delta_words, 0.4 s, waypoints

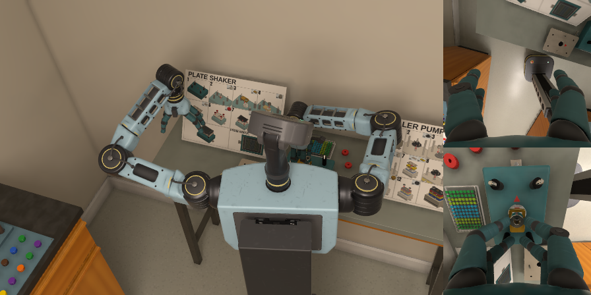R 111 1535 1279, 6 100 -2, -40 0 -92, 18, tips 19 -17 131, 19 17 131, -19 11 130, -19 -12 130. L -294 1294 1254, 0 100 0, 99 0 -12, 112, tips 19 66 131, 19 -66 131, -19 -66 131, -19 66 131. Base. Camera 1638, -9 75 66, 99 12 0

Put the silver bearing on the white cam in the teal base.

R right 1 down 3 near 1 tipaway 0 close 15t500504499i500494498m500500500r500500500 L right 0 B500500500
